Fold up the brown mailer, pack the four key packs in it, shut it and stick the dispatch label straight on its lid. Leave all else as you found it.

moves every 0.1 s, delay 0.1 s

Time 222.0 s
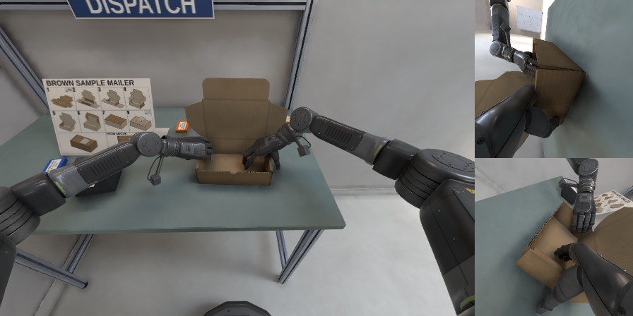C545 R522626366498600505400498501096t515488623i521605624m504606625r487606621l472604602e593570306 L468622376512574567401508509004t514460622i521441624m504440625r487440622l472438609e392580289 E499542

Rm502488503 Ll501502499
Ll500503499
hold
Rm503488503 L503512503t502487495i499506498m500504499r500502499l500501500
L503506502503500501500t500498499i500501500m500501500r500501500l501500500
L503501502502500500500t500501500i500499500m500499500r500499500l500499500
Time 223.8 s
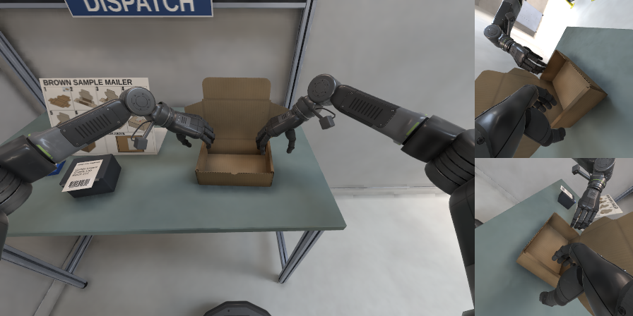C545 R533602363503600504400503501068t515505625i521587625m504590625r487590622l473590609e599558302 L467603368506593535400505504053t515487624i521418625m504419625r487419622l473417610e394565293 E499542

R531482499t500498499i500502500m500499500 L495480495486500500500
R522488499 L495484495489500501500
R510495498 L497491497
Rt500499500
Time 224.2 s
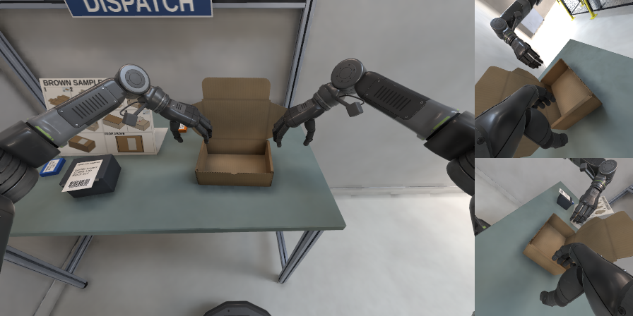C545 R544596363503600503400503501069t515504624i521589625m504589625r487590622l473590609e605555299 L464595366505598517400505503070t515496624i521410626m504410625r487410622l473409608e398560297 E499542

L499500499500500500500
hold
R500499499
hold
R501498498 L500499498
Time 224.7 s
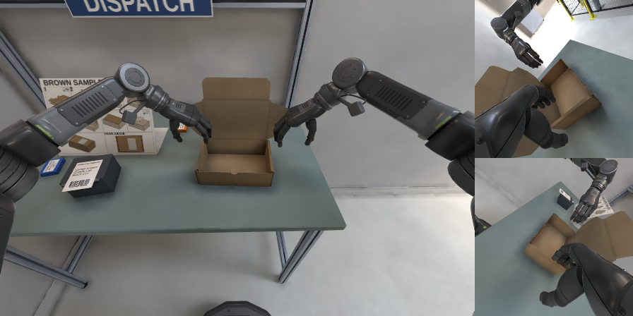C545 R544596363503600503400503501070t515504624i521589625m504589625r487590622l473590609e605555299 L464595366505598517400505503070t515496624i521410626m504410625r487410622l473409608e398560297 E499542

hold
hold
hold
R507500502500508500500t500497500i500503500m500503500r500503500l499504499
R515500505500516501500e513497489
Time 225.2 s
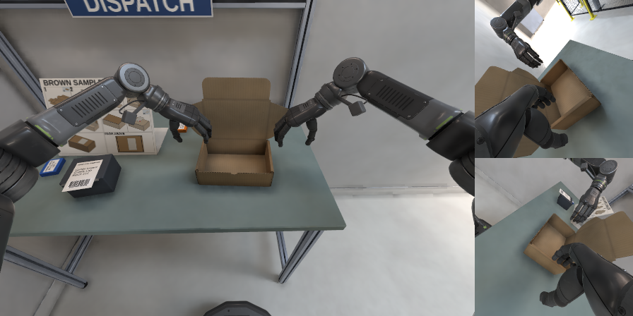C545 R544595363503600503400503501070t515504624i521589625m504589625r487590622l473590609e605555299 L464595366505598517400505504070t515496624i521410626m504410625r487410622l473409608e398560297 E499542

R519499507500520501500m500503500
R519498507501520501500
R518499507501520501500
R518500507500520501500 L500500498499499500500t500503500i500498500m500498500r500497500l500498499
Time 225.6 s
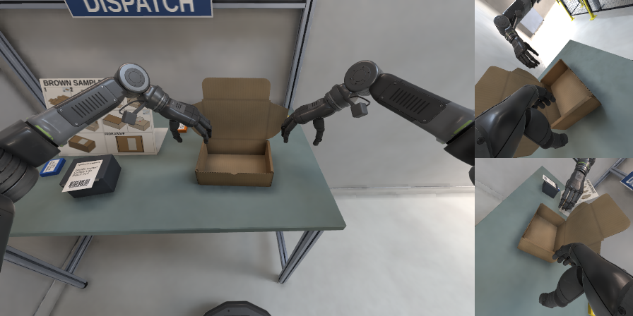C545 R551596366502600503404502526075t515501624i521592625m504592625r487593622l472594608e611554294 L464595366505598517400505503070t515496624i521410626m504410625r487410622l473409608e398560297 E499542

R518500507500520501500 L501499491498492499500t500508500i500492500m500492500r500492500l500493497
R518499507500520501500 L502498484497485499500t500512500i500490500m500487500r500487500e484495489
R517498507501519501500 L502497481496482500500t500510500r501491500l500493497
R518499507501519500500e507495492 L503497480496481500500i500496499r501495499l499494497
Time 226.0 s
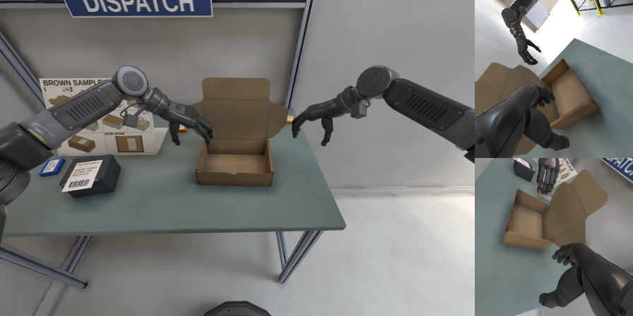C545 R560596370501600502418500557076t515501624i521592625m504592625r487593622l472594607e616553288 L465595362504599515401505489091t515506624i521401626m504400625r487399622l473403606e393558292 E499542

R519500507500520500500e506493493 L503497481496481499500i500497499
R518499507500520501500 L503498482496481499500i500498500r500499500
R518499507500520501500 L502499481495481499500i500499500
R517498507501519501500 L503497481496482499500
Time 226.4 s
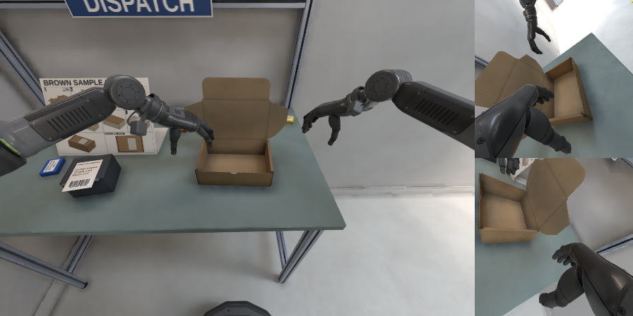C545 R567596373501600501435500576076t515501624i521592625m504592625r487593622l472594607e618552286 L466595355501599510407505465096t515509624i521397625m504397625r488397621l472400605e388556289 E499542

R517499507501519500500 L503497481496482500500
R518500507500520500500 L502497481495481500500
R518499507500520501500 L502498481495481499500
R517499507501518501500 L502498483496482499500e497492496
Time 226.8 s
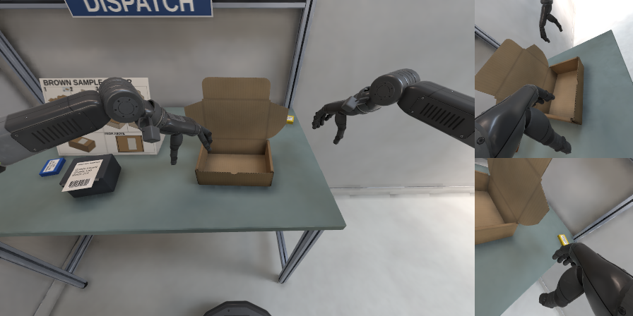C545 R574596377500600502459499591076t515501624i521592625m504592625r487593622l472594607e620551285 L467594347500600504420502441094t515509624i521402626m504397625r488396622l472400604e385553285 E499542

R510499504501511500500 L501498489498489500500e499492498
L501498495499496500500
hold
hold
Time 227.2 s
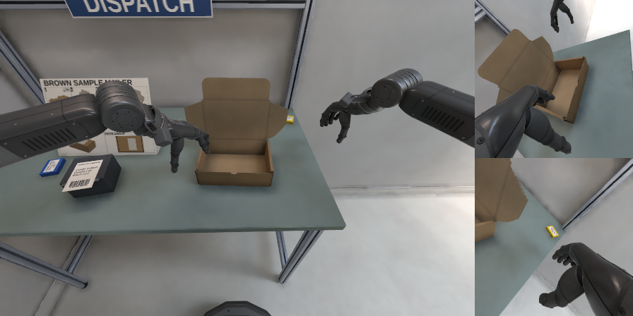C545 R579596379500600502476498597076t515501624i521592625m504592625r487593622l472594607e620550284 L468594342500600500431500428094t515509624i521402627m504397625r488396622l472400604e384550284 E499542

hold
L499499499
R499498498
hold
hold
